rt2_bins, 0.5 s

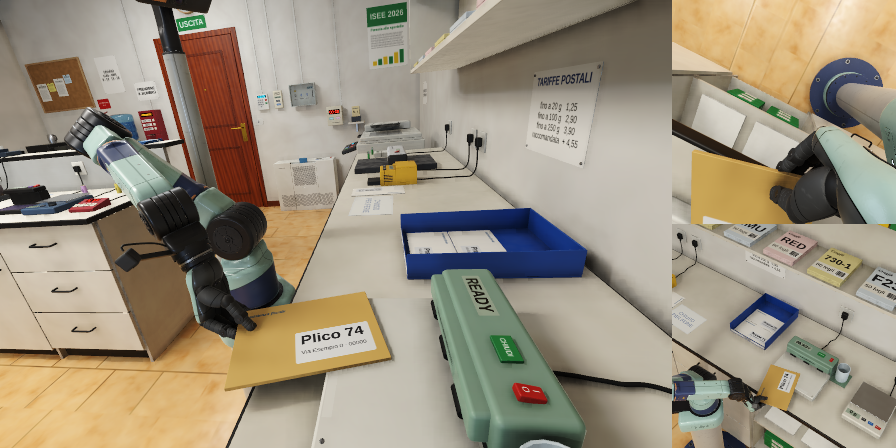R 313 -109 36, 79 44 -43, -32 -30 -90, 1, tips 16 37 124, 22 54 126, 4 52 126, -12 52 122, -28 53 110. Camera 758 -218 372, -76 53 -36, 60 79 -10

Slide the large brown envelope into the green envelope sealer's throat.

0 132 127 128 127 127 121 255 128 128 128 128 128 128 128 128 128 128 128 128 129 128 128
